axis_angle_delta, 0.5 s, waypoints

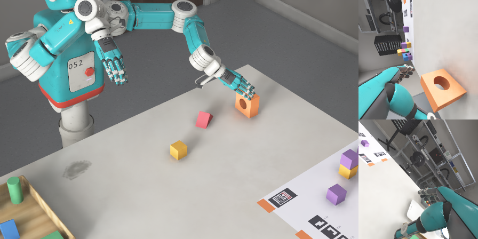R 417 -80 350, 14 2 -99, 98 -14 13, 63, tips 10 -8 81, 14 69 82, 3 70 83, -8 70 80, -19 69 68. L 383 366 87, -3 62 -78, -100 -6 -2, 63, tips 10 18 76, 14 -80 76, 2 -80 77, -8 -80 74, -19 -77 61. Camera 1430 -700 1143, -61 49 -62, 62 79 1

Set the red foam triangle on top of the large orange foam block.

right position: 0.0 0.0 0.0
left position: -2.3 -6.8 -0.9; rotation: -0.83 -0.15 0.54 32.2; thumb: 0.0 0.1 0.0; index: 0.0 -0.1 0.0; middle: 0.0 0.0 0.0; ring: 0.0 -0.1 -0.1; little: -0.1 -0.1 0.0
